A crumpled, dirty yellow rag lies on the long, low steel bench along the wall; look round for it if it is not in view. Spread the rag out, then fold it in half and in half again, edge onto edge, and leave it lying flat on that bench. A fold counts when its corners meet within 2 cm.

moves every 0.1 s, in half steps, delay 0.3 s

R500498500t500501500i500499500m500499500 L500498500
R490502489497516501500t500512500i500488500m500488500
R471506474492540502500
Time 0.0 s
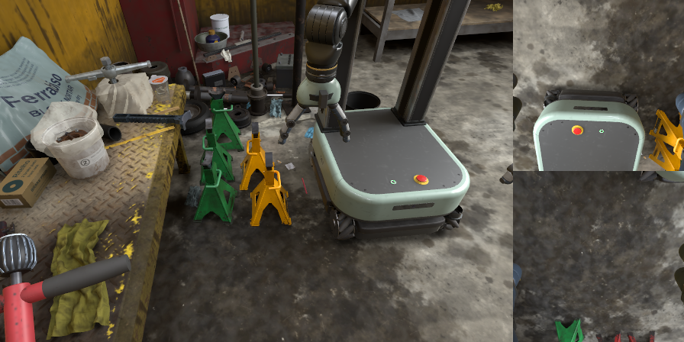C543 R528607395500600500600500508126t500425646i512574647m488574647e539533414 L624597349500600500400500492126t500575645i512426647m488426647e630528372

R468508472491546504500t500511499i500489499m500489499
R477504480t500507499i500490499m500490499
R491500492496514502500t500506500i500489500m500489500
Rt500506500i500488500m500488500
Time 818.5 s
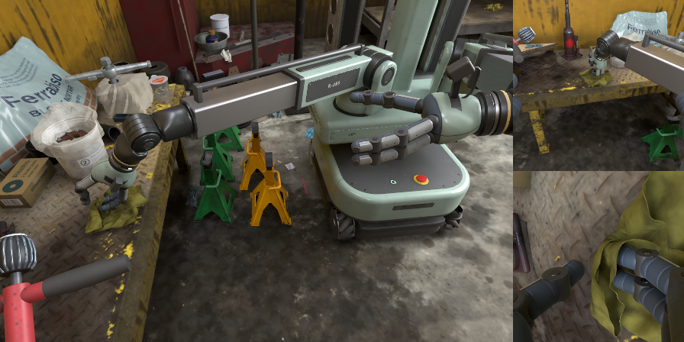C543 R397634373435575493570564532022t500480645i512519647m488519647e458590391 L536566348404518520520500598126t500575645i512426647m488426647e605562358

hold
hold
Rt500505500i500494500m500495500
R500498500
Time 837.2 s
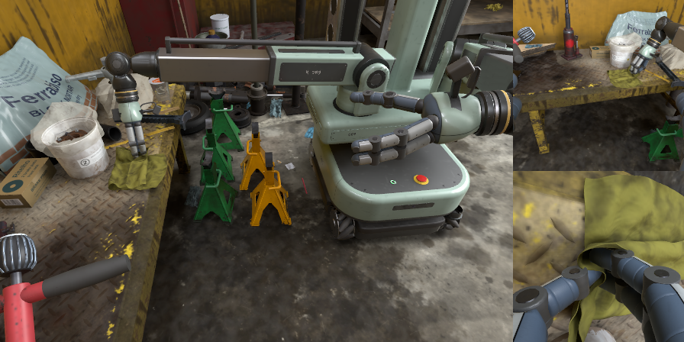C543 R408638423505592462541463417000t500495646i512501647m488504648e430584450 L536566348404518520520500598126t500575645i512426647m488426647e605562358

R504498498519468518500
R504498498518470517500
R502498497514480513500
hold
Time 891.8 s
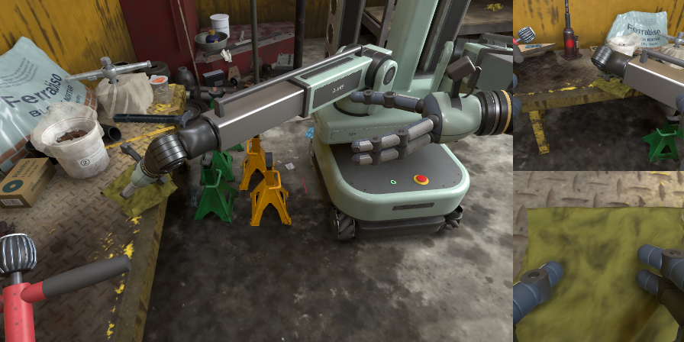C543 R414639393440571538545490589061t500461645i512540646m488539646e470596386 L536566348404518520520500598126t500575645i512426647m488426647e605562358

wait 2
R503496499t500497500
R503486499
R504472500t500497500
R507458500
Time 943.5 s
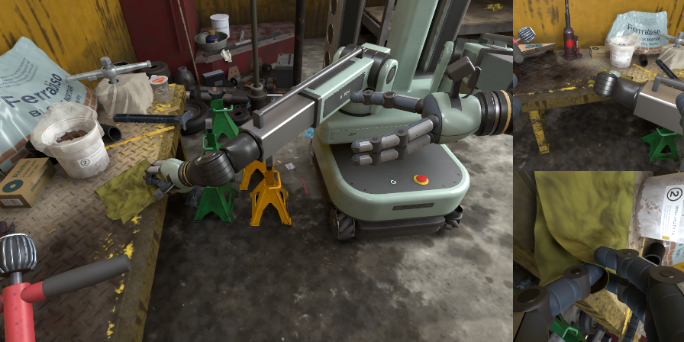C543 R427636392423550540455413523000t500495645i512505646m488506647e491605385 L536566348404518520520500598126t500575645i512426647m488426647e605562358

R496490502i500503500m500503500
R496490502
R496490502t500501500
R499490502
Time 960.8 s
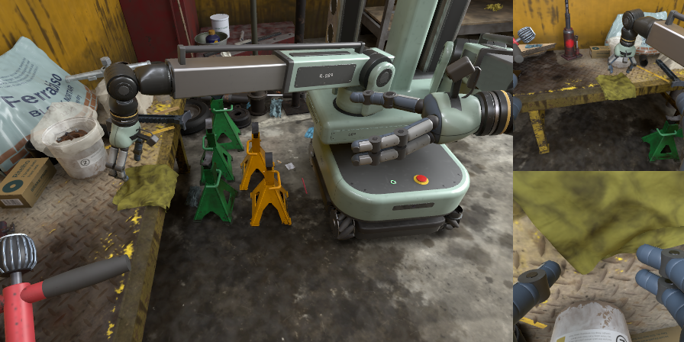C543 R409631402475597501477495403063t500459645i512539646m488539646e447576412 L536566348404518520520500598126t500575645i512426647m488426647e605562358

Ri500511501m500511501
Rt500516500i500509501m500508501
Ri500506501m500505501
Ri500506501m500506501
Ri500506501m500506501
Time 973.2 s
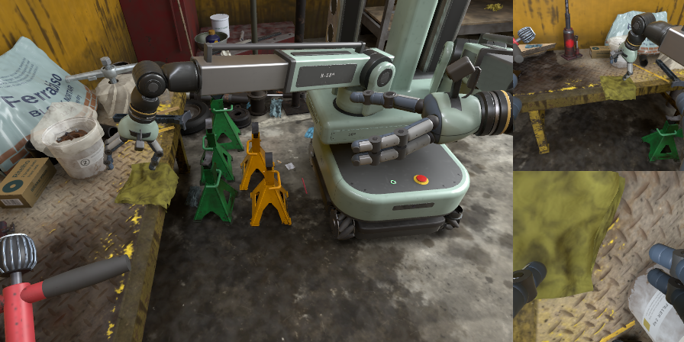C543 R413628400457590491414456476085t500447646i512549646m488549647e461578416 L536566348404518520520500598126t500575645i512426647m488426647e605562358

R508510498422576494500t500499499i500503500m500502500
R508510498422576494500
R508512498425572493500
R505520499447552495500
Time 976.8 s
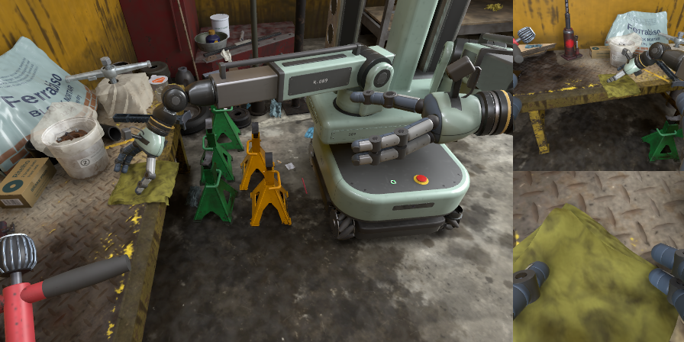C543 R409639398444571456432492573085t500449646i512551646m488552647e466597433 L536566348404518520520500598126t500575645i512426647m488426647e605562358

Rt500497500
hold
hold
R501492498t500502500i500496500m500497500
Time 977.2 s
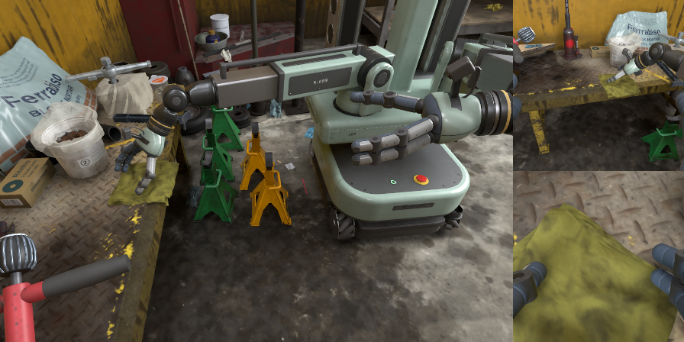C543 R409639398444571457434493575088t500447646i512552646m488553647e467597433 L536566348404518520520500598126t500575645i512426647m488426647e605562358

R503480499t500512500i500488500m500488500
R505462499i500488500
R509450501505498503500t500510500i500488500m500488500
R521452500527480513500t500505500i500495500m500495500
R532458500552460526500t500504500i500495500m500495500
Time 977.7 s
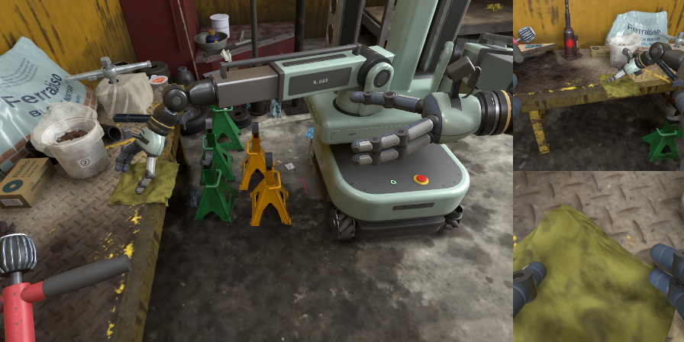C543 R409638398443571458434492575082t500449646i512548646m488549647e467596433 L536566348404518520520500598126t500575645i512426647m488426647e605562358

R541466501570444534500m500496500
R546468501578438537500t500500499i500499500m500499500
R545470503582436539500t500510498i500492499m500492499
R545472503582436539500t500503500i500499500m500499500
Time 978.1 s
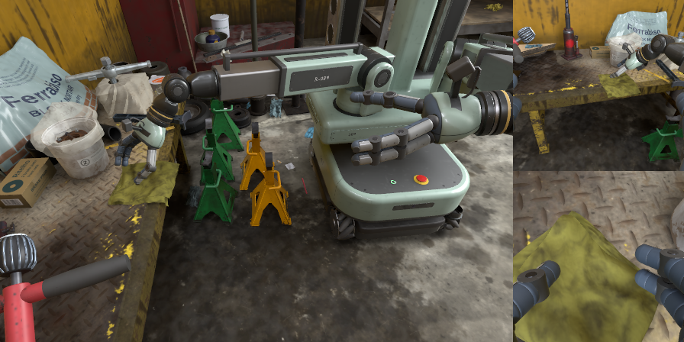C543 R411631398443572461429479567062t500459646i512538647m488539647e470589431 L536566348404518520520500598126t500575645i512426647m488426647e605562358

R545472503583436540500t500508499i500494499m500494499
R546474501584434538500t500498501i500503501m500502501
R544482500588434535500m500502500
R541492501593432531500
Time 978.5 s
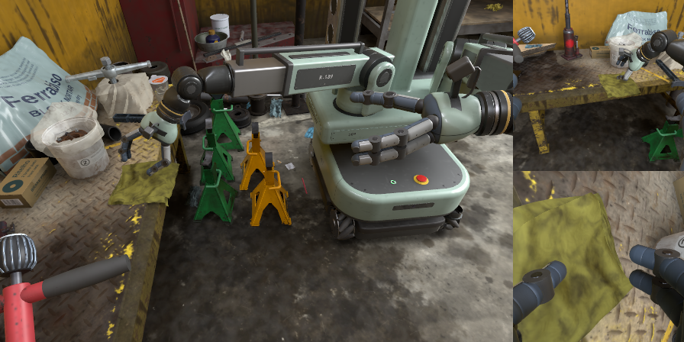C543 R419626399438574474422441520050t500466645i512533646m488533646e479585426 L536566348404518520520500598126t500575645i512426647m488426647e605562358

R541500501598432527500t500498500
R541504501599432525500
R541504501599434525500
R541504501600434526500
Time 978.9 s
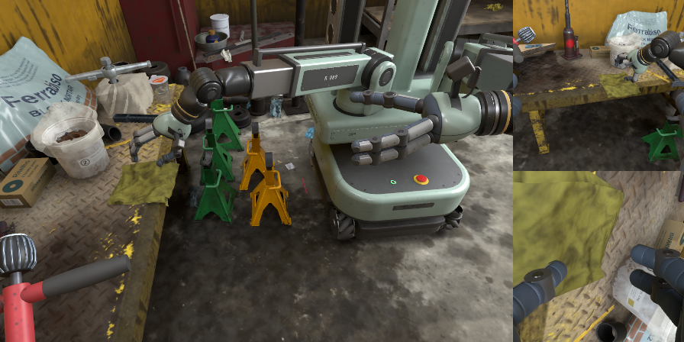C543 R426623400431570485440432458053t500464646i512535647m488535647e489584421 L536566348404518520520500598126t500575645i512426647m488426647e605562358

R541506501600432526500
R538506502600432526500
R531514502602436520500
R525522501606440513500
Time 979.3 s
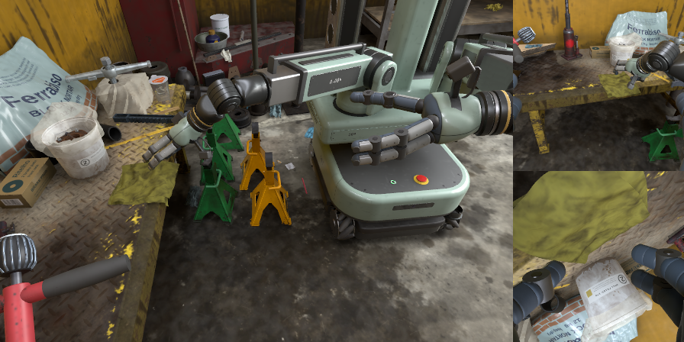C543 R432624400424565496475465410055t500463645i512535647m488535646e499588417 L536566348404518520520500598126t500575645i512426647m488426647e605562358

R518528501611444509500
R514532499612446507500
R513534501612446507500
R513534501612446507500
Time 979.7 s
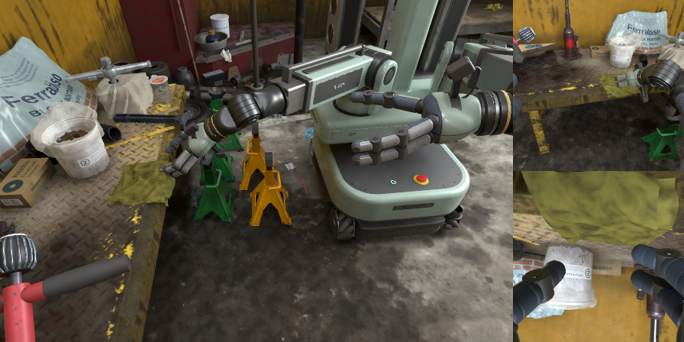C543 R437626401417555501513522403055t500463645i512535647m488535646e507595416 L536566348404518520520500598126t500575645i512426647m488426647e605562358

R515534502612446507500
R512536503606448509500
R504552500576460517500
R496566500542474520500
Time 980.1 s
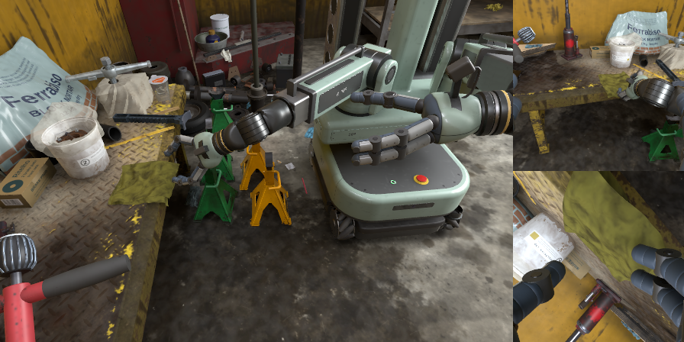C543 R440632401413548508536575444055t500463645i512535647m488535646e511602413 L536566348404518520520500598126t500575645i512426647m488426647e605562358

R487556499516482516500
R479532500504484509500
R472512500500484504500
R470502499499484502500
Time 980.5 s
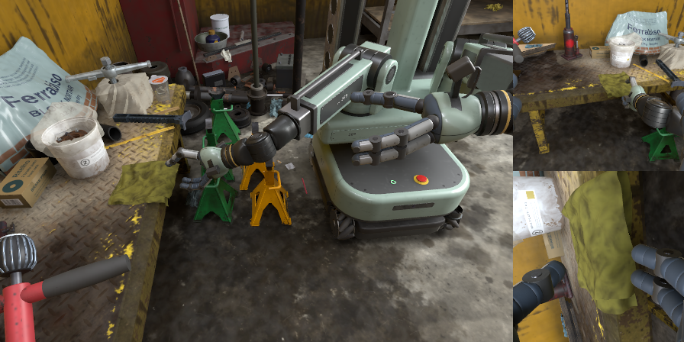C543 R440640401407537507537593495055t500463645i512535647m488535646e515614414 L536566348404518520520500598126t500575645i512426647m488426647e605562358

R468500500500484500500
R470498499500484500500
R478498501
hold
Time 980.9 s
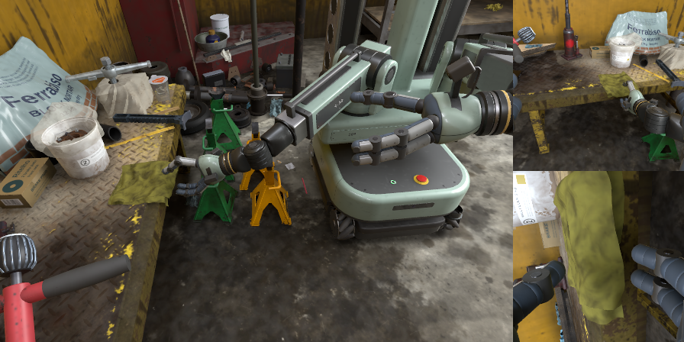C543 R436645401406533499533594500055t500463645i512535647m488535646e512619418 L536566348404518520520500598126t500575645i512426647m488426647e605562358

hold
hold
hold
R500488500499500497500
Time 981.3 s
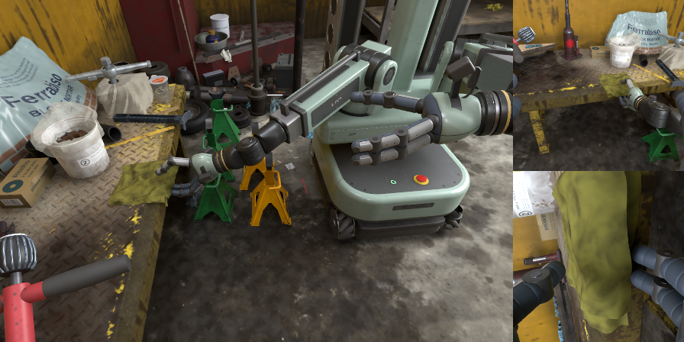C543 R432645400406533493533594503055t500463645i512535647m488535646e509620420 L536566348404518520520500598126t500575645i512426647m488426647e605562358

R498478499499500495500
R497470501501500491500
R496468500501500491500
R496470500501500491500
R497474498501500491500
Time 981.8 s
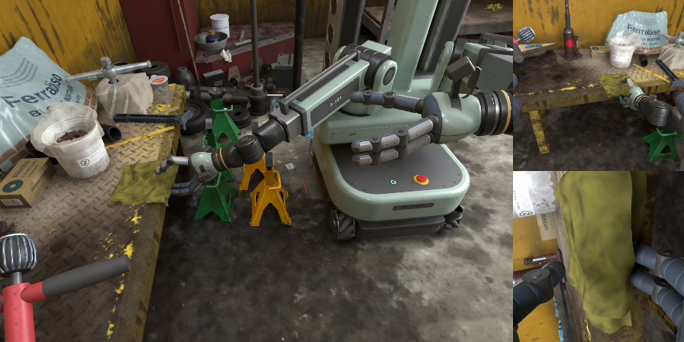C543 R432644400406534492534594502055t500463645i512535647m488535646e508618420 L536566348404518520520500598126t500575645i512426647m488426647e605562358

R496476500501500491500
R496476500501500491500
R496476500501500491500
R497478501501500491500
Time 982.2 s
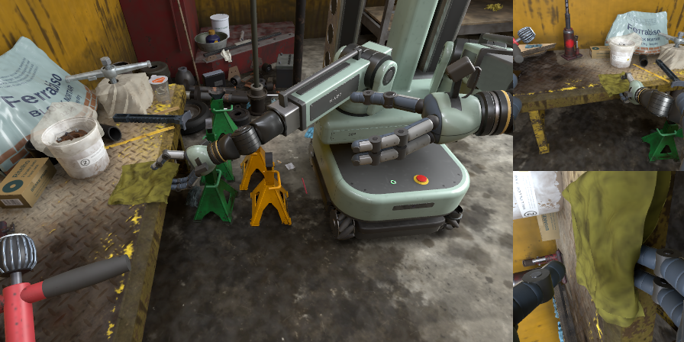C543 R431639400408539493539592503055t500463645i512535647m488535646e507612420 L536566348404518520520500598126t500575645i512426647m488426647e605562358

R497478498502500492500
R498482499502498492500
R498486499
R500492500499500497500
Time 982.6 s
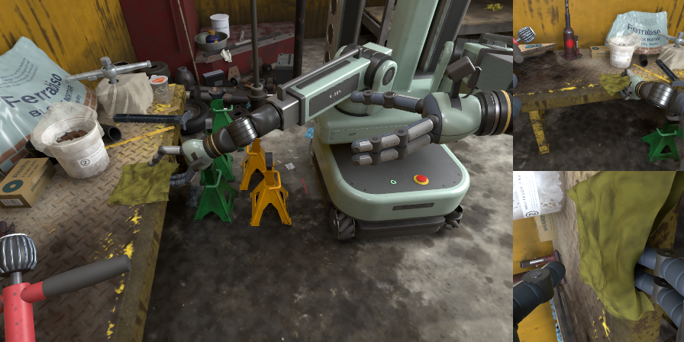C543 R430636400411544493544590503055t500463645i512535647m488535646e505607420 L536566348404518520520500598126t500575645i512426647m488426647e605562358

hold
R500496500
hold
hold
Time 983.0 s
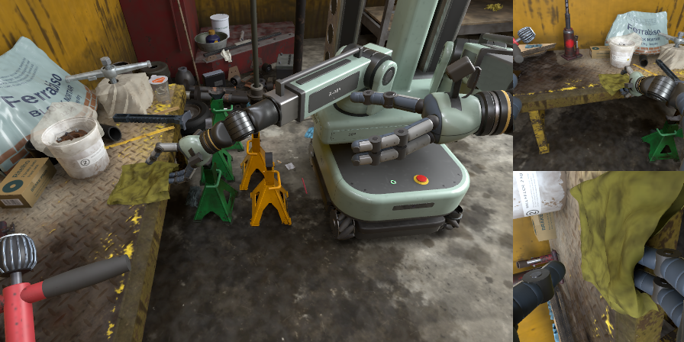C543 R430634400412547492547588504055t500463645i512535647m488535646e504604420 L536566348404518520520500598126t500575645i512426647m488426647e605562358

hold
R502500501t500505500i500494499m500495500
R502502501501500498500
R502504501t500505500i500495500m500495500
R503504499t500505500i500495500m500495500
R503504499499500497500t500505500i500496500m500495500
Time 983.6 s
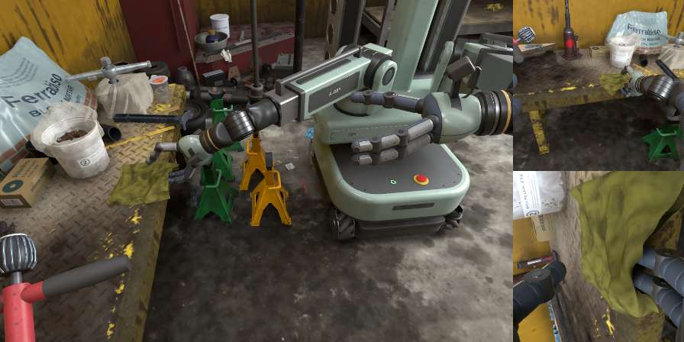C543 R430634400412547493547588504051t500465645i512533647m488534647e504604420 L536566348404518520520500598126t500575645i512426647m488426647e605562358

R503504499t500505500i500495500m500495500
R502504501t500505500i500495500m500495500
R502504501501500498500t500505500i500495500m500495500
R504504500t500505500i500495500m500495500
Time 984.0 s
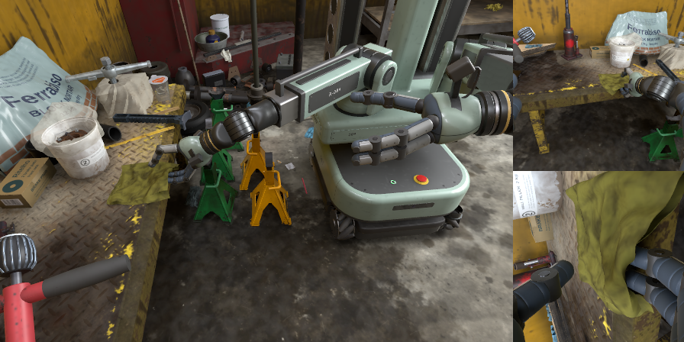C543 R430635400413549493548587504039t500471646i512527646m488528647e504605420 L536566348404518520520500598126t500575645i512426647m488426647e605562358

R504504500501500498500t500505500i500495500m500495500
R503504499499500497500t500505500i500495500m500495500
R503504499t500505500i500495500m500495500
R503504499499500497500t500505500i500495500m500495500
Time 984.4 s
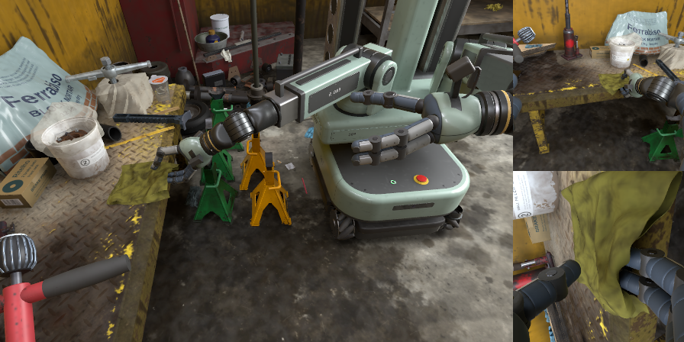C543 R431636400413549493549587504028t500477645i512522646m488522647e503605420 L536566348404518520520500598126t500575645i512426647m488426647e605562358

R504504500t500505500i500495500m500495500
R504504500501500498500t500505500i500495500m500495500
R504504500501500498500t500505500i500495500m500495500
R503504499t500505500i500495500m500495500
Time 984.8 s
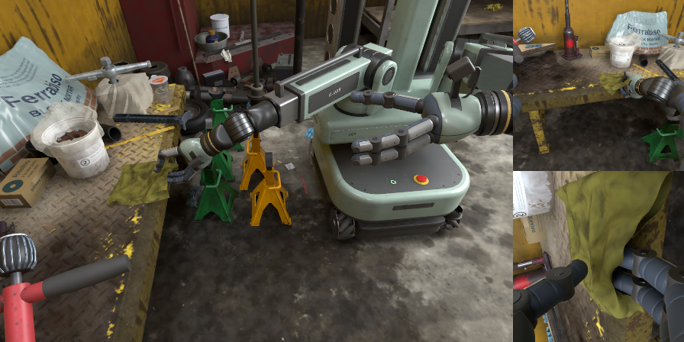C543 R431637400414551493551586504016t500483645i512516647m488517647e504605420 L536566348404518520520500598126t500575645i512426647m488426647e605562358

R504504500t500505500i500495500m500495500
R504504500t500505500i500495500m500495500
R504502500t500505500i500495500m500495500
R503502499t500505500i500495500m500495500
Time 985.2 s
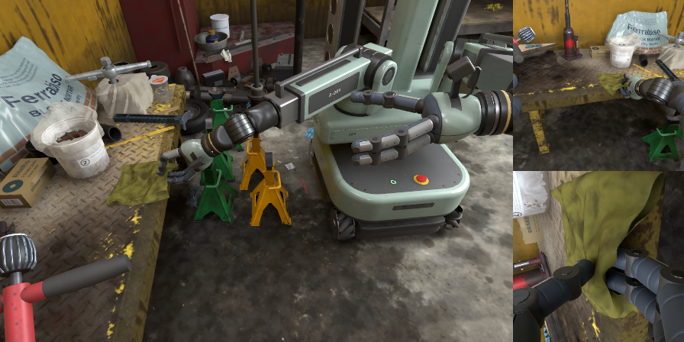C543 R431638400415552493551586504005t500489645i512511647m488511647e504606420 L536566348404518520520500598126t500575645i512426647m488426647e605562358

R502502501t500505500i500495500m500495500
R502500501t500506499i500494499m500494499
Rt500506498i500495498m500495498
Rt500514493i500488495m500489495
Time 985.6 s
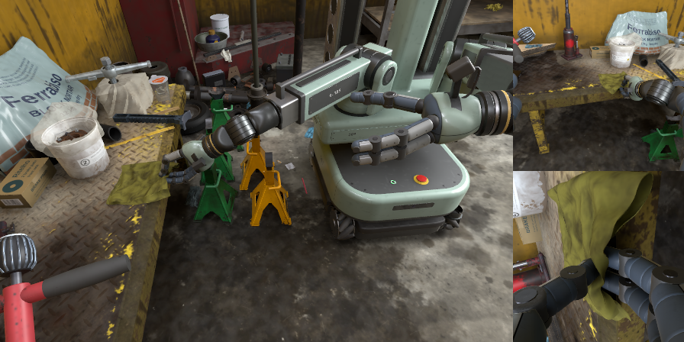C543 R432639400415552493551586504000t500493646i512507647m488507647e504606420 L536566348404518520520500598126t500575645i512426647m488426647e605562358

Rt500522488i500482491m500483492
Rt500524486i500480490m500481491
Rm500481490
hold
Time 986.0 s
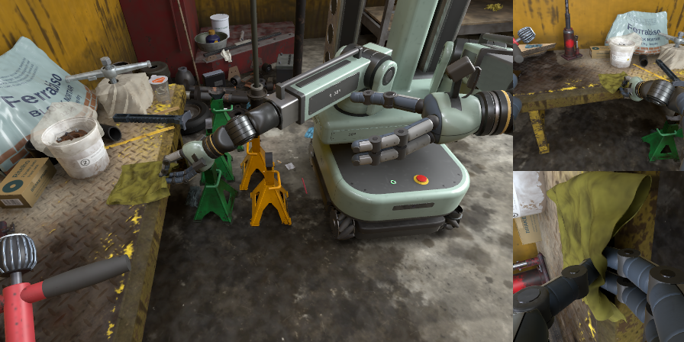C543 R432640401415552493551586504000t500494647i512506648m488506647e504607420 L536566348404518520520500598126t500575645i512426647m488426647e605562358

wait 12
R504494500501500498500
R509488501499500497500
R513484501500500496500
R515484502
R515486502500500496500
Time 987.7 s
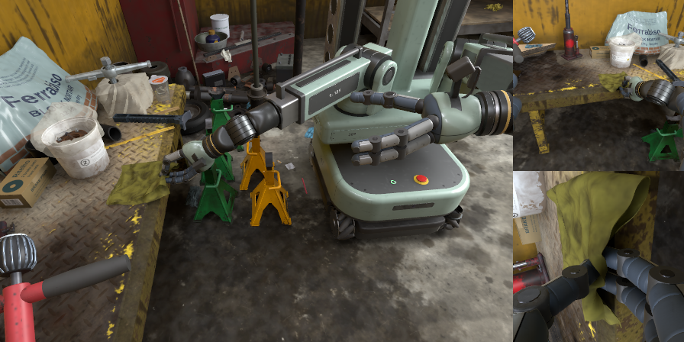C543 R432639401415552493552585504000t500494647i512506648m488505647e504607420 L536566348404518520520500598126t500575645i512426647m488426647e605562358

R516486500500500496500
R516484500500500493500
R518482501500500493500
R518482501501500491500
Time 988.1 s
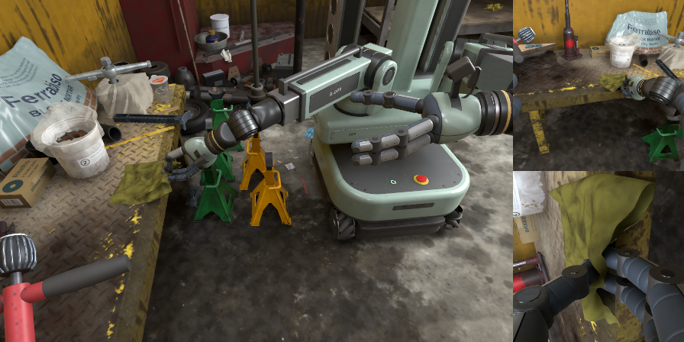C543 R435637401416554493554584504000t500494646i512506648m488505647e506604420 L536566348404518520520500598126t500575645i512426647m488426647e605562358

R520482502501500491500
R521482500502500489500
R520484502501500491500
R513488501501500494500
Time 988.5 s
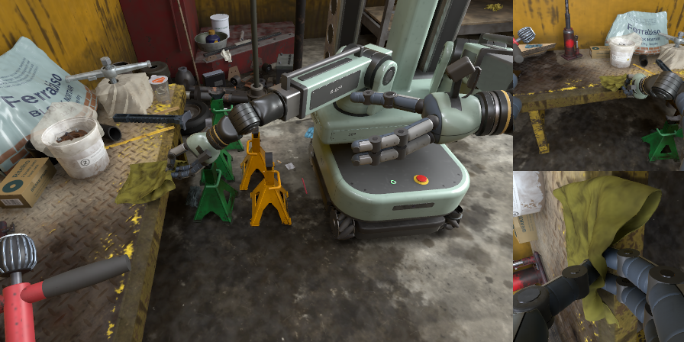C543 R438635401419558493558582504000t500494646i512506648m488505647e507601421 L536566348404518520520500598126t500575645i512426647m488426647e605562358

R507492500
hold
hold
hold
